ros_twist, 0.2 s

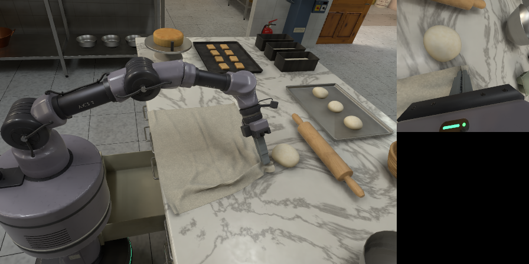R -119 -705 913, -56 -26 -79, -82 5 57, 2. Camera -628 -283 1533, 72 -24 -65, -25 -97 9

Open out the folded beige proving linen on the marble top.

twist: {linear: {x: 0.035, y: -0.002, z: -0.011}, angular: {x: 0.04, y: 0.00, z: 0.00}}
gripper: {position: 0.028}
